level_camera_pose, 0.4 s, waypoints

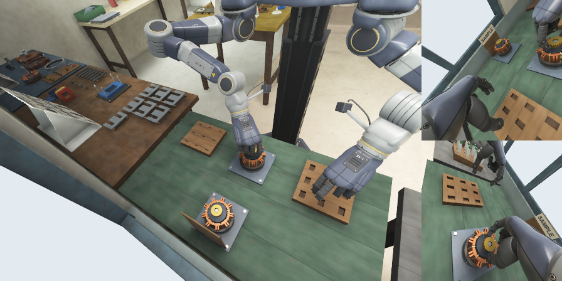R 51 548 388, 0 100 0, 27 0 -96, 20, tips 4 23 124, 25 71 125, 7 44 69, -9 41 62, -21 40 56. L 235 520 226, 0 100 0, 84 0 54, 64, tips 15 -7 124, 23 -86 125, 6 -86 125, -10 -40 66, -21 -39 60. Base. Camera 1441, -13 77 63, 99 17 0
R513637347500600500527500404020t500500500i500500500m500500500r500500500l500500500 L559630307500600500584500554064t500500500i500500500m500500500r500500500l500500500 B500500500

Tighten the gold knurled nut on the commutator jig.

R513637347500600500527500404003t495513500i506488499m500500499l500500499
